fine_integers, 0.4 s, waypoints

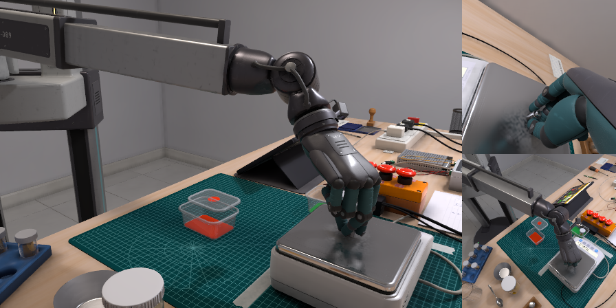R 585 732 100, 5 0 -100, 92 39 5, 3, tips 15 39 122, 24 61 123, 6 52 122, -9 30 72, -18 31 64. Camera 1028 499 353, -95 13 -30, 13 99 0
58540,73150,9959,17199,25819,448,295,1490,3886,12175,2395,6116,12254,594,5246,12235,-866,2981,7196,-1784,3125,6422

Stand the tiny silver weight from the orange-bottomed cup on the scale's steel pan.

58489,73155,9942,17191,25824,441,494,1534,3830,12165,2399,6208,12243,640,5381,12321,-890,2962,7114,-1777,3089,6282
